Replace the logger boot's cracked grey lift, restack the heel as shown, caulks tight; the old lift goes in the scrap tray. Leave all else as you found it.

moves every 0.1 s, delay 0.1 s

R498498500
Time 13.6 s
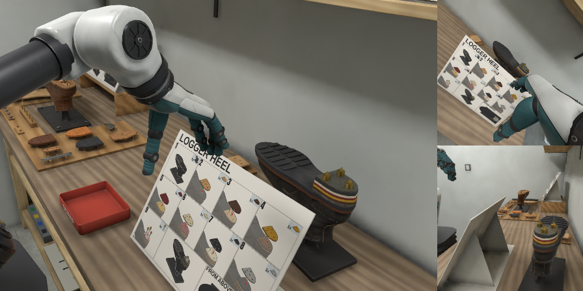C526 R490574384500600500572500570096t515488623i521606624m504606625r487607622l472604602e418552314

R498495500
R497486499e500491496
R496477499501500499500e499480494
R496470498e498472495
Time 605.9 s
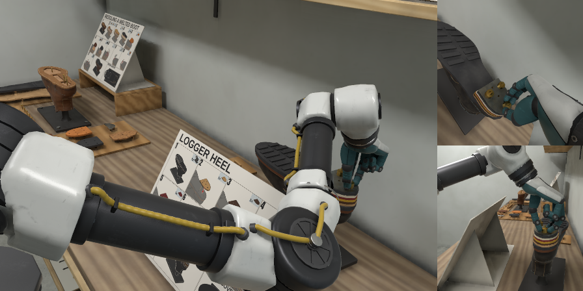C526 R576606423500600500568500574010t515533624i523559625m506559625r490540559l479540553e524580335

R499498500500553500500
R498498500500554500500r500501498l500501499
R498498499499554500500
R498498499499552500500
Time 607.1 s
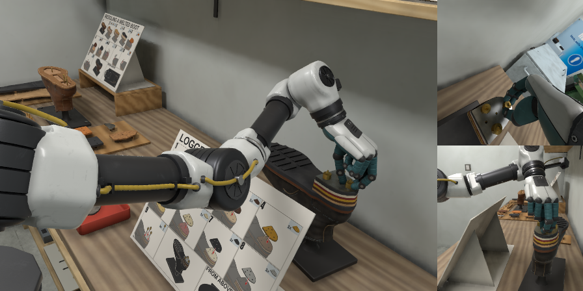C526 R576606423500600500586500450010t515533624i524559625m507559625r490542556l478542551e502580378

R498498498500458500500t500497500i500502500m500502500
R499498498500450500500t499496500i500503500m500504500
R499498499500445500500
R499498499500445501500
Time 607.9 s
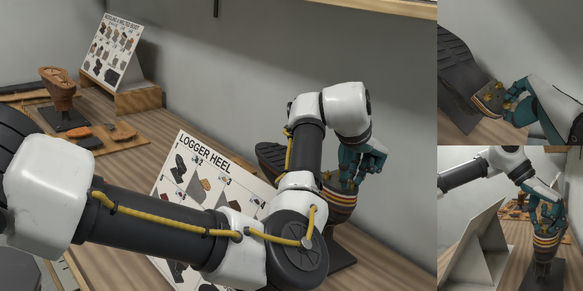C526 R576606423501600499566501575020t514529624i524563625m507564625r490540560l478540554e522584338

R499498500501457501500r500500502l500499504
R500498500501459501500r500500502
R501498499501460501500r500500502
R500498500501464501500r500500502l501500501
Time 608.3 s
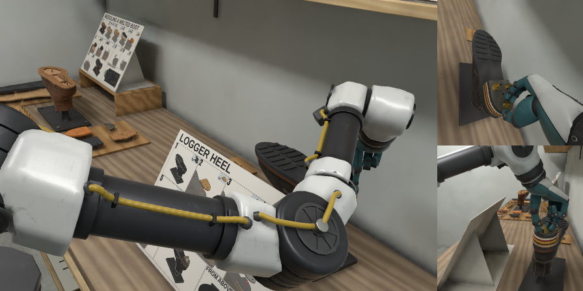C526 R576606423500600499512501599020t514529624i524564625m507564625r490540563l478539558e526576337

R499498500500468500500t501500500r500500502
R497498500500473500500r500500502
R496498499500484500500
R496498498500494499500r500500501
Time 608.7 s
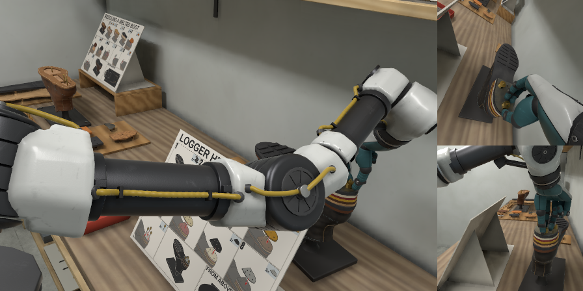C526 R576606424499600500470500595020t515529624i524564625m507564625r490540565l479539559e523570354

hold
hold
Rm500499500
R498499499500501500500t500504500i500496500m500495500
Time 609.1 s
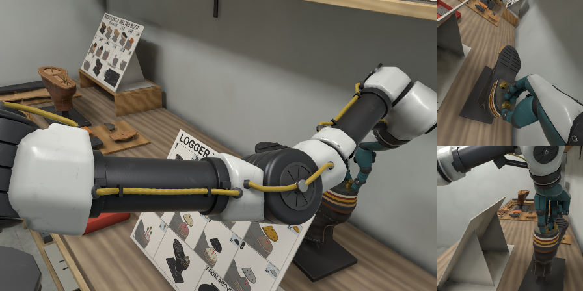C526 R576606423500600500468500595020t515529624i524564625m507564625r490540566l479539559e522569356

R497499499500502500500
R497498498500503500500t500504500i500496500m500495500
R497498497500503500500t500499500i500496500m500496500
R498498498500504500500t500501499i499500500m500499499
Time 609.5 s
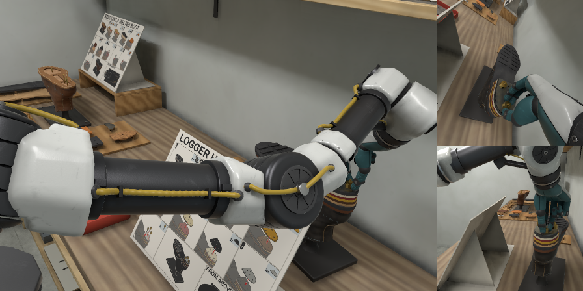C526 R576606423500600500470500596014t515531624i524560625m507559626r490540566l479539559e523570355

R498499498500508500500t501506498i499499499m499497498r500500499l500500499
R499498498500518500500t501510498i499498499m499496498r500500497l500500497
R498497497500529500500t501507499m499497499
R498497498500536499500t501507498r500500497
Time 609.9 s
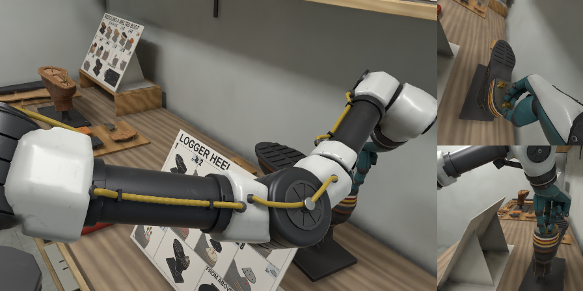C526 R576607423500600499488501599011t515533624i523560625m506558625r490540564l479539557e524573348

R497498499501539500500i499496498m500496498r500500497l501501498
R497498499501541500500t501507498i499495499m500495498l501501498
R498498500501542500500t501509497i499495498m500494497r500500497l501501498
R498498500500545500500i499494498r500500497l500500498
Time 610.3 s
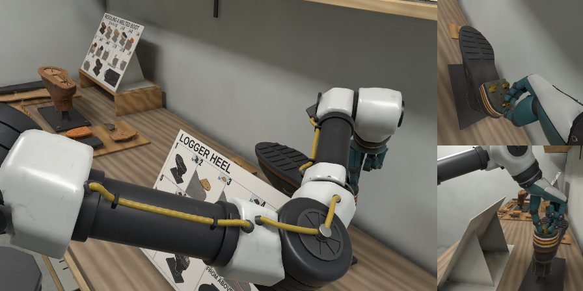C526 R576606423500600500542500591011t515534623i523560625m506559625r490540561l479540555e526576334

R498498499500548500500t501510497i499494498l500500498
R498498499500552500500m500494498r500501498l500500498
R499498499500553500500l500501498
R499498499499553500500r499501498
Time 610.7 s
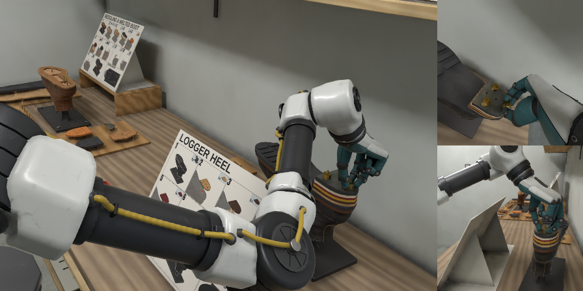C526 R576606423500600501590500544010t515533623i523559625m506558625r491541558l479540552e520587342

R498498499499553500500
R498498499499553500500
R498498499499546500500t501511497m500496498r500502499l500501500
R497498499498537500500
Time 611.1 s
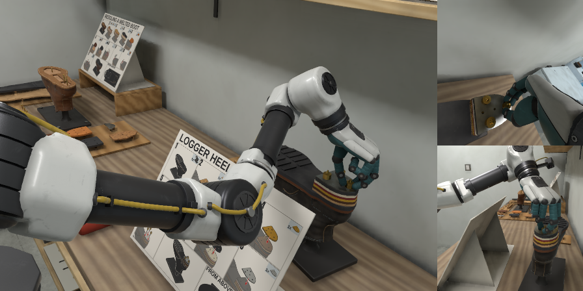C526 R576606423500600501596500473010t514532624i523558625m506557625r490541556l478541551e506588366

R497498499499522500500
Rt501510498i500497499m500497499
Rt501507498i500497499
Rm500497499
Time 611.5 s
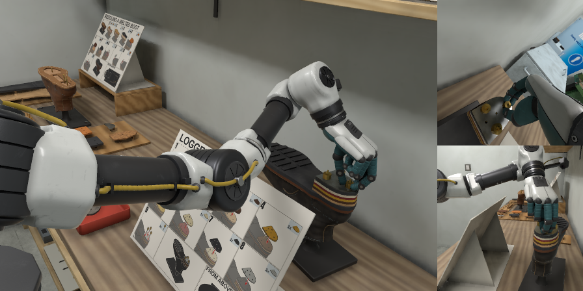C526 R576606423501600501586500448010t514533624i524559625m506558625r490543556l478542551e502580377

R498498499i499497499
Rt501507498
hold
R499498499500501500500
hold
R499498499500500500500
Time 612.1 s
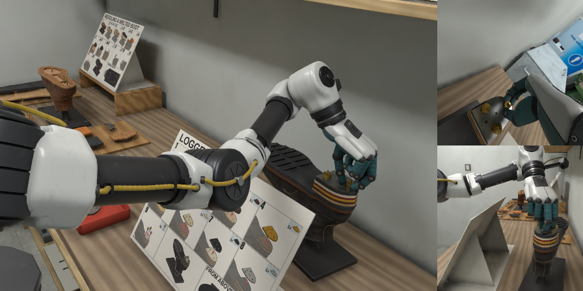C526 R576606423500600500586500448011t514533624i524559625m506558625r490543556l478542551e502580377

hold
R499498499
hold
R499498499500493500500t501504499i500498499m500498499
R499498499500479500500t500501500i500501500m500499500
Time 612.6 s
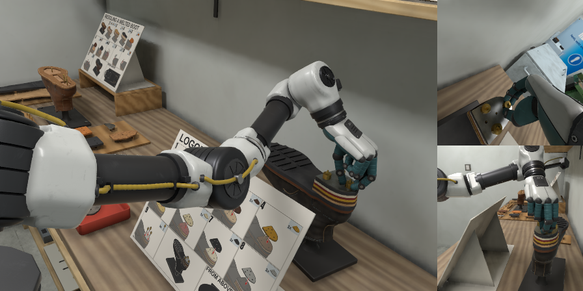C526 R576606423500600500586500448011t514533624i524559625m506558625r490543556l478542551e502580378

R499498499500465500500t500498500i500502500m500502500
R499499499500454500500t500497500i500503500m500504500
R499499499500447500500
R498498499500444500500m500503500
